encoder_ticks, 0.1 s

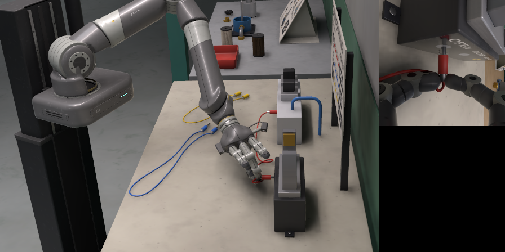R joints -66 67 -51 119 43 -17 62, 678 43 52, 73 -41 -54, 27 -55 79, 5, tips 0 -15 158, 30 123 159, 0 14 160, -30 125 157. Torso joints 798. Base. Camera 1384 -1234 962, -53 72 -45, 83 55 -8
1303,2806,1469,3396,2537,1850,2756,5,0,-15,158,30,123,159,0,14,160,-30,125,157,798,0,0,2048

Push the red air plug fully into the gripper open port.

1306,2813,1465,3380,2537,1861,2751,0,0,-8,153,30,121,159,0,0,152,-30,121,160,798,0,0,2048
